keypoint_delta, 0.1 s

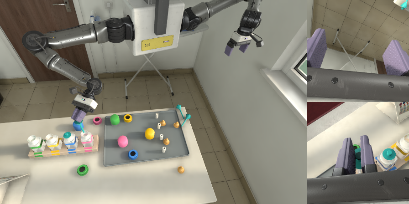R -318 672 465, -35 34 -87, -93 1 37, 12. L 478 512 835, 0 100 0, -92 0 -40, 94. Base. Camera 940, 4 76 65, 100 -5 0

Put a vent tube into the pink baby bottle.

R500505499496501502505500498 L500500500 B500500500
